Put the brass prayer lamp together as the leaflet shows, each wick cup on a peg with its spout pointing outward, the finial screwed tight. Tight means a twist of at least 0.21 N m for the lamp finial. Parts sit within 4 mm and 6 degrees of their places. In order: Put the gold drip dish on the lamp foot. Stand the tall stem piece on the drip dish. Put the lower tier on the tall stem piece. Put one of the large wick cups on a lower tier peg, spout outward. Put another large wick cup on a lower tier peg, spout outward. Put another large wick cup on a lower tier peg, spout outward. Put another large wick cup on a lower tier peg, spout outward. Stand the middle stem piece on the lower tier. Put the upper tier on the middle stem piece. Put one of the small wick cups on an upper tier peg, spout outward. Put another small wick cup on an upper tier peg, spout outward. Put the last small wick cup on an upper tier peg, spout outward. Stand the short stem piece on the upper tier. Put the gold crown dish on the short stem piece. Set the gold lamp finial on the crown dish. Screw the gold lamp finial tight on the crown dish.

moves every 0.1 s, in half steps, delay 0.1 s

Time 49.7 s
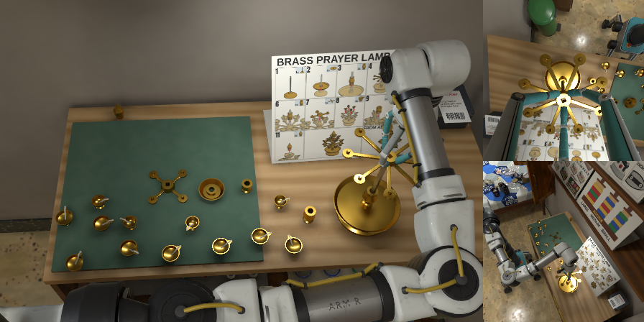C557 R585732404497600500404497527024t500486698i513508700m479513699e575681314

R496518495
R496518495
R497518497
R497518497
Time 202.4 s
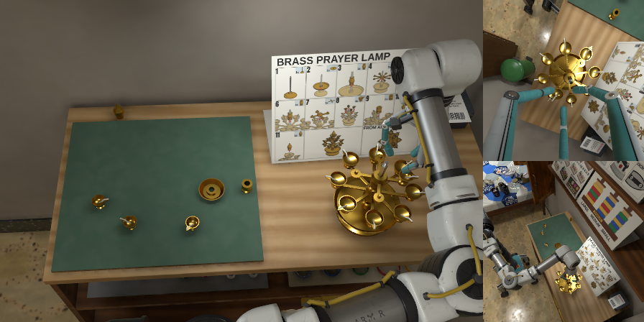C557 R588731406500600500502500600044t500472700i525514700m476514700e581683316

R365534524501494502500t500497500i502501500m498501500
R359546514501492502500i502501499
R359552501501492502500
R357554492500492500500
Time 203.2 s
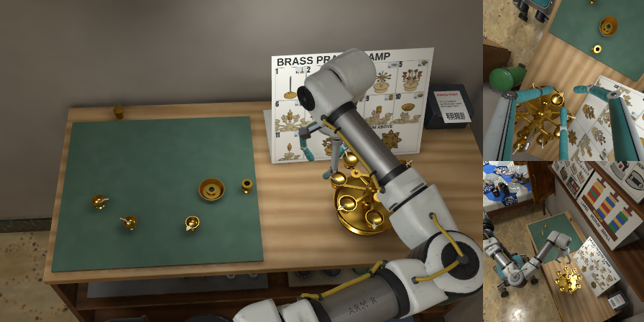C557 R548745407501600500495500600049t500469700i527515699m474515700e579686322

R361554469501494502500
R360554467501492502500
R360554467
R361554466498492501500
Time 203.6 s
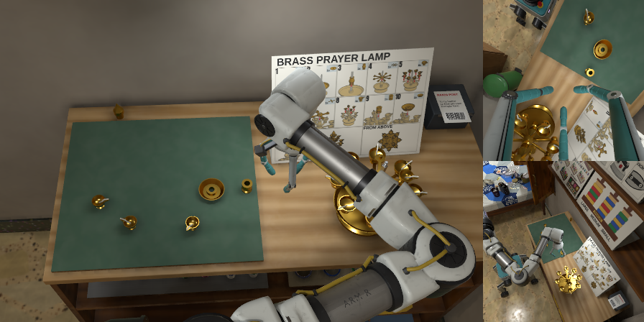C557 R526754403501600500491500600049t500469700i527515699m474515700e577689326

R361554466498494501500e469526551
R361554466498494501500
R361554466501494502500
R361554466
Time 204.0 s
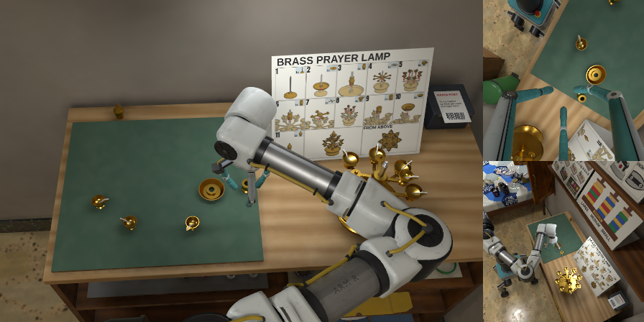C557 R504763398500600500488500599049t500469700i527515699m474515700e572694335

R364556466
R371554468
R392550472
R416542478e456532538
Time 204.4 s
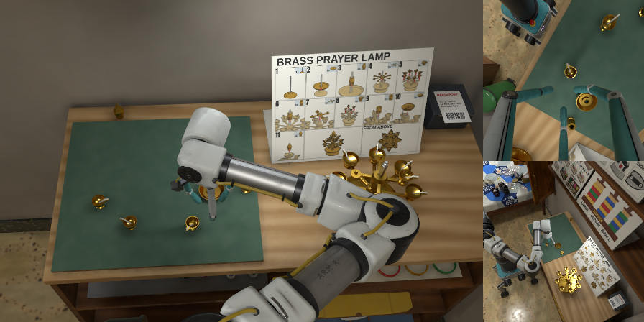C557 R483772393500600500486500599049t500469700i527515699m474515700e563701345

R445534486e474520521
R467528491
R482520494
R493514495
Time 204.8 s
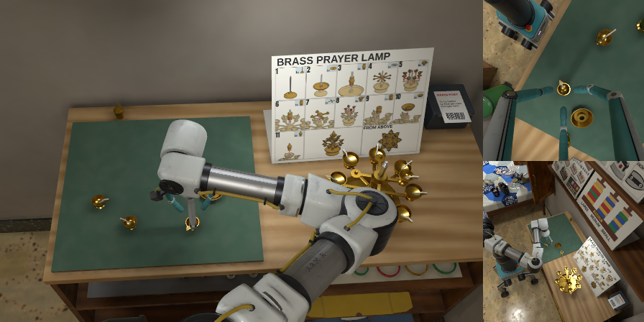C557 R474778391500600500486500599049t500469700i527515699m474515700e557705351

R497508497
hold
hold
hold
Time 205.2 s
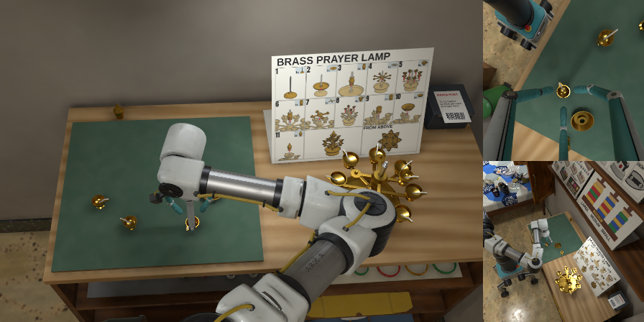C557 R474780391500600500486500599049t500469700i527515699m474515700e557706351

hold
R499510498
R499522498
R497536497
R496542498t500504499i498499500m503498499
R497538497t500506499i493496500m505497499
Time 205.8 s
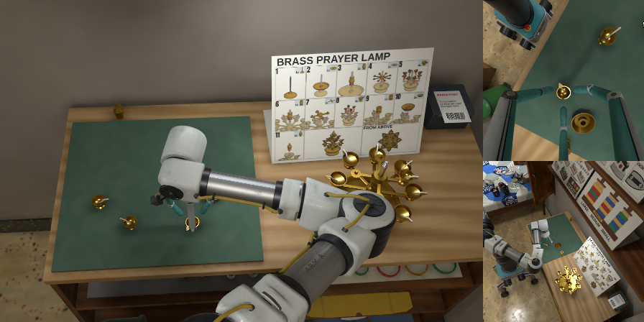C557 R474783391500600500486500599049t500469700i527515699m474515700e556708350

R497528497i496498500m505497500
R499514498t500504500i496498500m504498500
Rt500504500i497498500m503498500
Ri494497499m505497499
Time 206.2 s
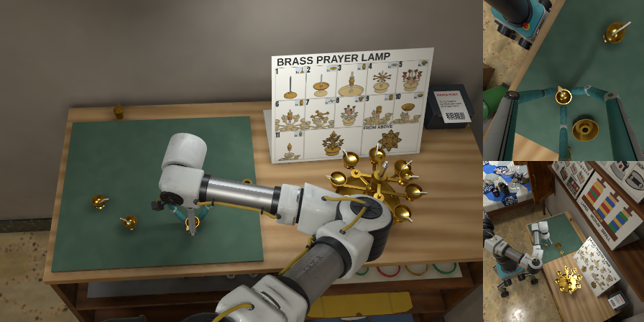C557 R474788391500600500486500599036t500476699i521512699m479512699e556710350

Rt500512496i483490494m517490494
Rt500502500i498499500m503498500
Rt500507499i492495498m508495498
R499492498t500512497i486492495m515492495
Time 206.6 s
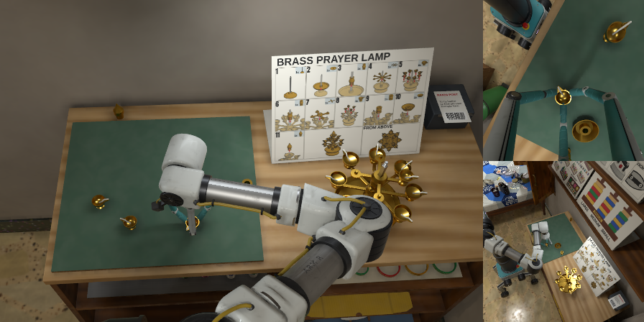C557 R474789391500600500486500599028t500479698i517510698m483510699e556710350

R499486498t500511496i486492495m514492495
R499472498t500508498i491494497m510494497
R497460497t500505499i494495498m507495498
R497456497t500504499i494496498m506496498
